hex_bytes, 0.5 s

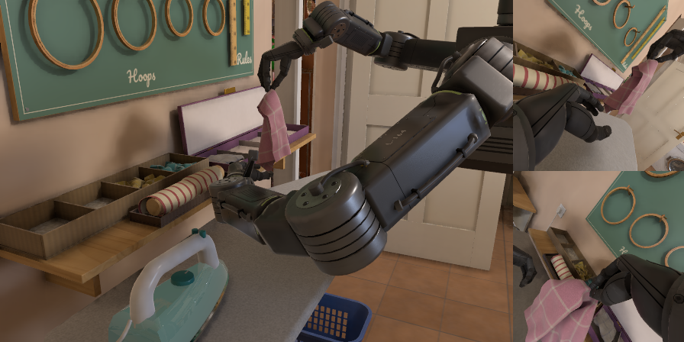R 29 128 1049, -25 97 -1, -97 -25 -3, 0, tips 12 33 104, 19 42 105, 3 41 105, -11 38 102, -24 40 92. L 11 292 916, 70 16 70, 70 6 -71, 27, tips 13 -20 104, 18 -59 105, 3 -59 105, -11 -60 102, -23 -61 92. Base. Camera 1366, 0 30 95, 100 0 0

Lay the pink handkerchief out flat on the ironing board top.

800800800800800800FE78008008008008008008008008008008008008008008008667619688E7AC577FAB4800800800800800800800800800800800800800800800800800800
